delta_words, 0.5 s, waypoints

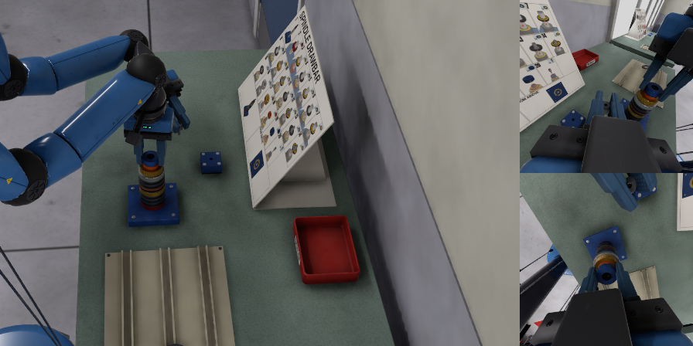R -155 1156 1165, 0 100 1, 100 0 -4, 35. L -101 1156 1272, 54 34 -77, -82 0 -57, 14. Base. Camera 2175, 5 71 70, 100 -6 0

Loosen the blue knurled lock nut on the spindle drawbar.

R up 2 near 1 ccw 60 close 10 L near 1 tipaway 0 close 14 B500500500
